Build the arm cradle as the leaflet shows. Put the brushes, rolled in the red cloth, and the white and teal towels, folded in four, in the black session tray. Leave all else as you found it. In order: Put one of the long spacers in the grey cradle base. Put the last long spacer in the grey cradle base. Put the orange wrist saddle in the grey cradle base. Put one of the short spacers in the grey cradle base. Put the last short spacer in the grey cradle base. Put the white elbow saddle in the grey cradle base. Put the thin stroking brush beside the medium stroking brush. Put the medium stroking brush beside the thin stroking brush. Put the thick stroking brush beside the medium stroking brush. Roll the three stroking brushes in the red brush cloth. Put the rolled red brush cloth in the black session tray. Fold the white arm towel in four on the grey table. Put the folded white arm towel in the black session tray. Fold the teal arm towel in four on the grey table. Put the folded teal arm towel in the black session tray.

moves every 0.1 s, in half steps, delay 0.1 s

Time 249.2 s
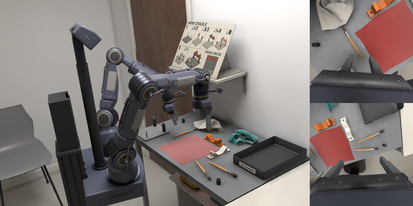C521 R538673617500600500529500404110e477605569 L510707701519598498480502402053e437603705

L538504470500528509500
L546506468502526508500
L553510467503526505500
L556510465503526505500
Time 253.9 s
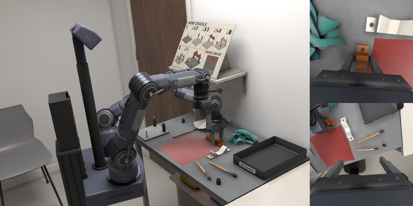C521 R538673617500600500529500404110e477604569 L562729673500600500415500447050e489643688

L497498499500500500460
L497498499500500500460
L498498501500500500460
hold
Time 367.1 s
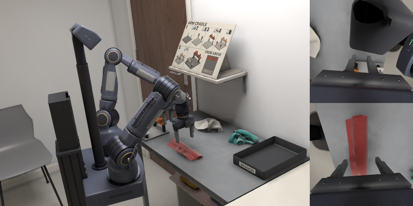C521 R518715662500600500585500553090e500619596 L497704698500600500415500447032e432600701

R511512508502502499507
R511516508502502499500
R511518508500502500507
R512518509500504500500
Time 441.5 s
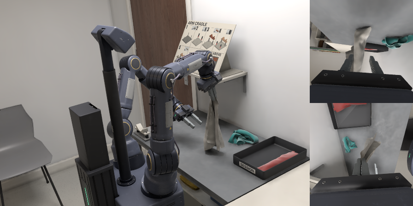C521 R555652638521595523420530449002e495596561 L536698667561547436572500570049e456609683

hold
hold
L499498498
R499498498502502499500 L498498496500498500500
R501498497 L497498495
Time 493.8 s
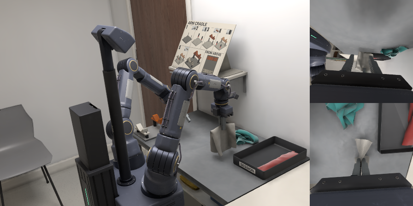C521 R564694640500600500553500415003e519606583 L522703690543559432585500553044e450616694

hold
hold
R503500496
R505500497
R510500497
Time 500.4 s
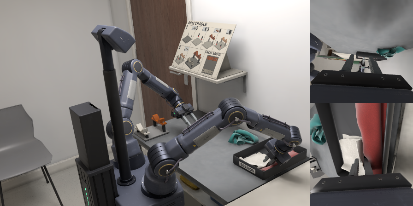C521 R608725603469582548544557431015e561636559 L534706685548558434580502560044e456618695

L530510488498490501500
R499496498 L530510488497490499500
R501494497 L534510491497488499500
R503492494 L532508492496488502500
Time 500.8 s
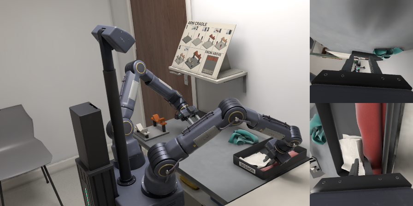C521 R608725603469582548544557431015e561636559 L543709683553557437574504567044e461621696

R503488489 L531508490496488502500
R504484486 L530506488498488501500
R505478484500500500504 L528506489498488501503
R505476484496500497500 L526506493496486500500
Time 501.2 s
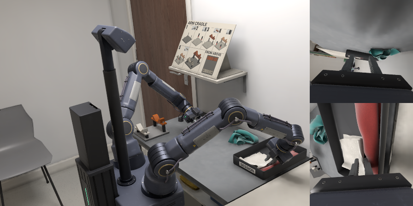C521 R610721600469582548544557431015e560635558 L550711681558556441568507573044e464622696

R506474486494500497500 L528504494496486500497
R503472489493500495500 L526502493496486502500
R502472492489500492500 L523502492496486502493
R502472495486500491500 L520504494496488500500
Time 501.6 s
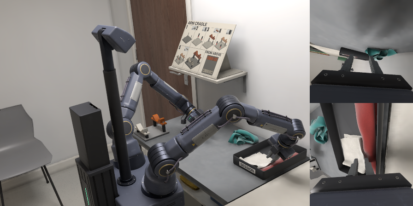C521 R611716597473586543546551427019e557631558 L556712679563555445560510579043e466623696

R503470496486500491505 L520506494496488500495
R498474501487500493500 L520506494498486501500
R494474506489500492504 L520506491498488501500
R490478507489500492500 L520506491498488501500
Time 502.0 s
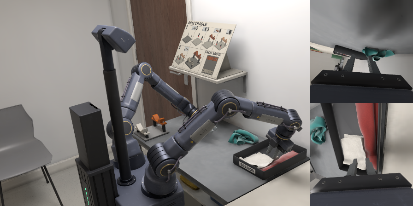C521 R611710598478591535549541423028e553626561 L561714678568554450552512584038e468624696

R487480509489500492503 L520506491496488502497
R484480513489500492500 L520506491496490502507
R483480516489500492504 L521506493497490499500
R486482517490500494500 L520504496497490499500
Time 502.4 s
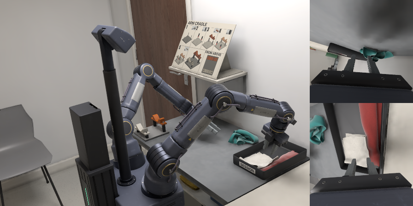C521 R608706600484595527551531420035e548621563 L566715676571554455545515588035e471626696

R488482516490500494503 L520506496498492501497
R488480516490500494500 L521504493498492501500
R486480517490500494503 L519506497498492501496
R486482517490500494500 L517506498498494501506
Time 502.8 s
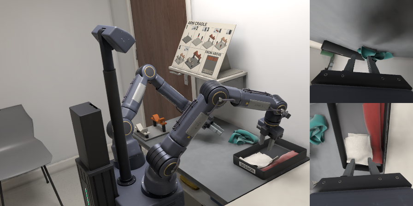C521 R606702604488597519552523418041e544617567 L571717675573553458539517590031e474628696

R489482517490500494500 L516504496500496500500
R491484514492500493500 L512502493499496498500
R492488511493500495503 L509504495499496498500
R495492507 L505504497
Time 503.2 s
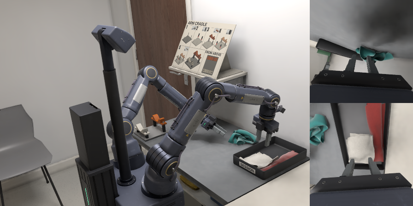C521 R604699607492599514553516416044e541615569 L574718675575553460537518591031e475630697

R497494504497500499500 L503502496500498500503
hold
L499498498500500500496
hold
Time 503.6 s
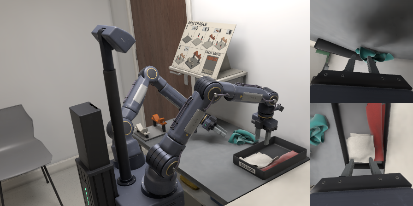C521 R604698608493599512553514416044e540615570 L574719674575553461536518592034e476631697

hold
L497498499500500500506
hold
hold
hold
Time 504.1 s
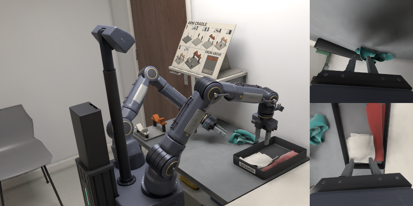C521 R604698608493599512553514416044e540615570 L574719674575553460536518592030e476631697

hold
hold
R496498500
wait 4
L501500497500500500503
L505502497
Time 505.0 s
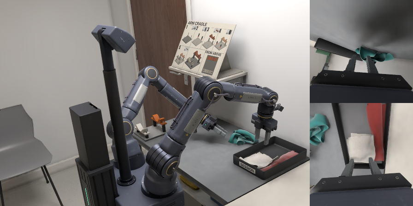C521 R604698608493599512553514416044e540615570 L575719674575553460536518592030e476631697

L509502495
L507506492
L508508489500500500495
L509508488
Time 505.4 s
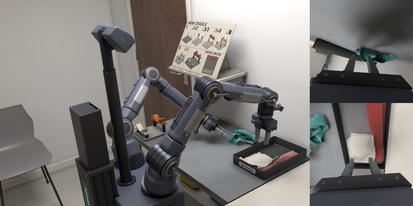C521 R604698608493599512553514416044e540615570 L577720673575553460536518592033e478632697

L511508487500500500493
L512510489
L513510491
L515508490
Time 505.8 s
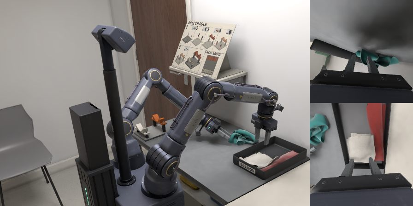C521 R604698608493599512553514416044e540615570 L579722670575553460536518592033e480634697

L515508490
L512506493
L506506494
L502504495500500500497
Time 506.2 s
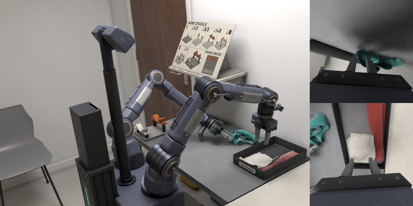C521 R604698608493599512553514416044e540615570 L583725669575553460536518592026e484637696

L501502497
L499500498
hold
hold
L497498499502500499490
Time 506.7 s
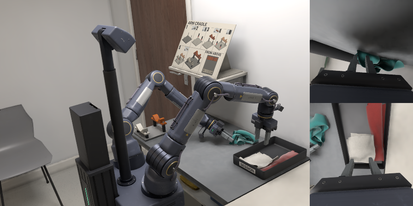C521 R604698608493599512553514416044e540615570 L583725668575553460536518592023e484638696

L497498499502500499490
L497498499500500500503
hold
hold
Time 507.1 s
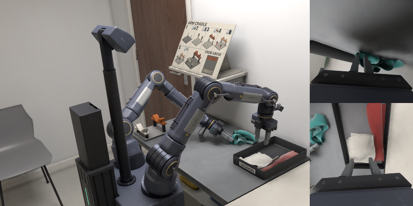C521 R604698608493599512553514416044e540615570 L583725668575553461536518592013e484638696

L500498500499500498492
hold
L497500499500500500500
hold
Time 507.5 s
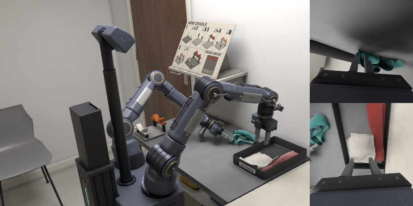C521 R604698608493599512553514416044e540615570 L583725668575553460536518592016e484638697

hold
L499498498500500500503
L499498498500500500495
hold
hold
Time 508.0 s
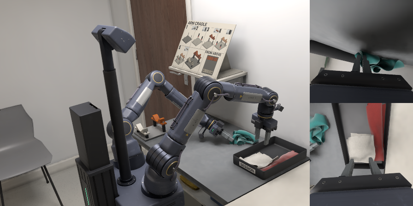C521 R604698608493599512553514416044e540615570 L583725668575553460536518592006e484638697

hold
hold
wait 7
R497498499501502502500 L496496500
R494496501502504504500 L491494500503500501500
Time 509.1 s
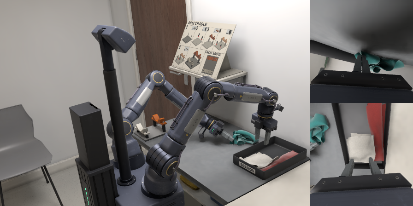C521 R604698608492599512552514416044e540615570 L583725668575553460536518592002e484638697

R489496501501508506500 L485490497505502502500
R485496501502512508500 L480486493506504503500
R480496501504514512500 L475482491506504503500
R477494503505518513500 L470478491509506504500
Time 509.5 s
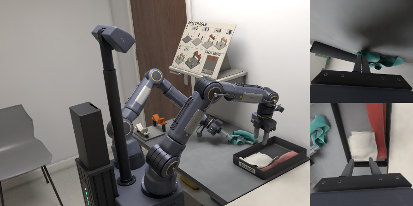C521 R601698609487598515544519412044e540615570 L579722667573556461537515592002e481633694

R473496505506522515500 L466474491512506505500
R472498506505522518500 L465474489512506505500
R473496505505522518500 L465474489512506505500
R475494504504522516500 L467476493513506507500
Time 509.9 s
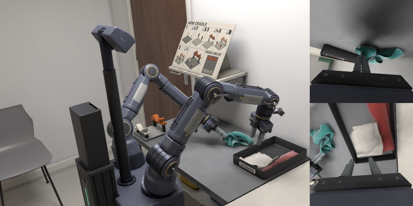C521 R595697610478595521526527407044e540614568 L572717665569562463541508591002e477623689

R472492504506522515500 L467474493513506507500
R472494506507522517500 L468470495512506505500
R474494507507522517500 L468472495512508505500
R476494506504522516500 L469474496510508506500
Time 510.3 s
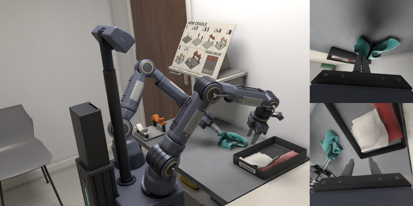C521 R590696611471591530506533406044e540613566 L565711664565568466545502589002e472615681

R476494506504522516500 L471468497511506508500
R474494507505522518500 L472464499513506507500
R473494505507522517500 L472466499514506504500
R474494507506522515500 L472466499512506505500
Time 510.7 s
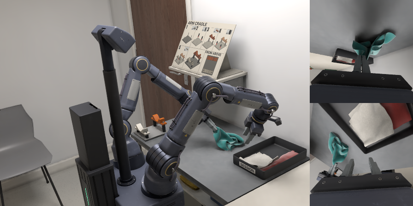C521 R585695613465585539485536408044e539612564 L559704664560574470549496587002e466608672

R474496507506520515500 L474464498513508507500
R474496507505520518500 L477464499513508507500
R475494509504522516500 L478464501513506507500
R474496512506522515500 L477462503513506507500
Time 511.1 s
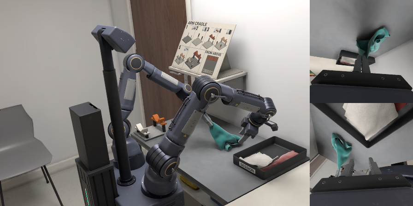C521 R580694615462579548466536413044e537611561 L554696664555580474554490584002e460603665

R472496511506522515500 L476462502514508504500
R472496511505522518500 L475464500512508505500
R471498513505522518500 L475464500513506507500
R471498513506522515505 L479464502514506506500
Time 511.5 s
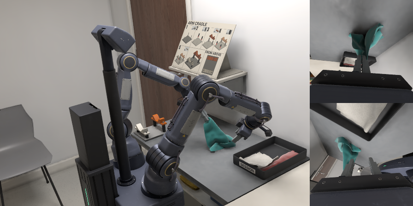C521 R574694617461572557448534422044e535610559 L549688664550584479559485579002e453600660

R472498515506522515500e487492498 L479462502514508506500
R473500517504522516500 L479462502513508507500
R471500518505522518500 L482460505513508507500
R471498513507522517503 L484460504514508506500
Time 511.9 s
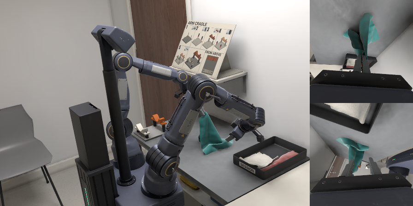C521 R568694621463565566431529433049e532608558 L544680665545588485564480574002e447598658

R470498512506522515500 L485460506514508506500
R471498513504522516500 L486462508515508508500
R472496515504522516500 L490460510515506508500
R469498514507522517500 L490458510515508508500
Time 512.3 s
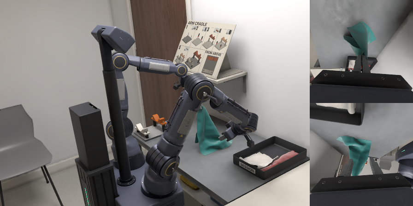C521 R562694624468558575418522448047e529606555 L542671667539592493569475568002e444598656

R471498513506522515500 L490458507514508506500
R473500512504522516500 L492458507514508506500
R473500512505522518500 L492458507515508508500
R475498513507522517500 L493458508515508508500
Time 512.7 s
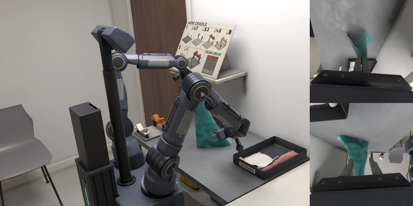C521 R556694627474551582408512463047e527605552 L540662669534594502575472560002e443597655

R475496513506520515505 L492460507514508506500
R474498512505520513500 L491460505514508506500
R477498512504518512500 L491466505512506505500
R482498509503512510500 L491474505509504504500
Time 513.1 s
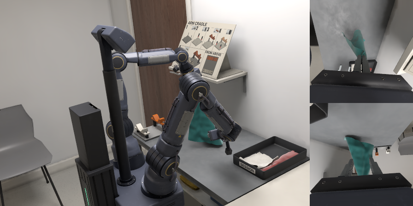C521 R552694630481546587403504476047e525604551 L539655670531595509579469554002e443597654

R488500507502508508497 L493482504506504503500
R490500503502506504500 L496490502
L498496501
R497498499500500500507
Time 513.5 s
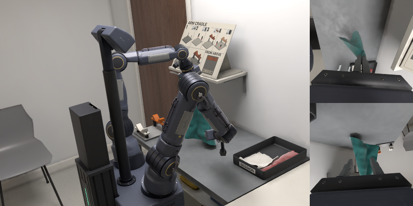C521 R549694631484544589402500482052e524604550 L538652671529595512580469551002e444597654

L497498499502500499500
hold
hold
hold
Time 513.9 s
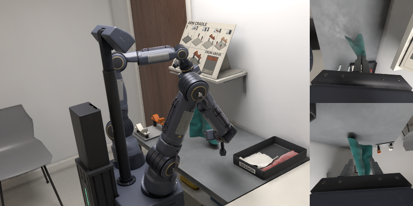C521 R549694631484544588402500482049e524604550 L538652671529595512580469551002e443597654

hold
hold
hold
hold
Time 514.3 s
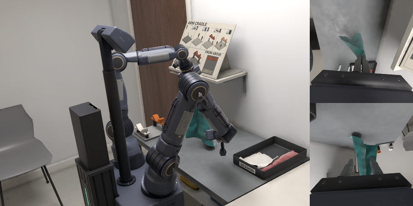C521 R549694631484544588402500482049e524604550 L538652671529595512580469551002e443597654

hold
hold
hold
hold
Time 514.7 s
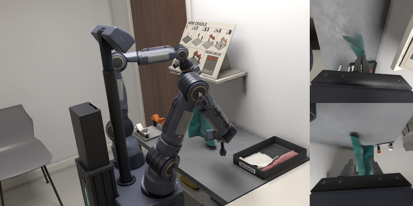C521 R549694631484544588402500482049e525604550 L538652671529595512580469551002e443597654

hold
hold
hold
hold
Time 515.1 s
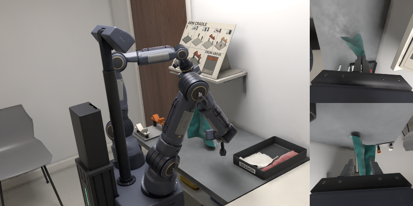C521 R549694631484544588402500482049e524604550 L538652671529595512580469551002e443597654

hold
hold
hold
hold
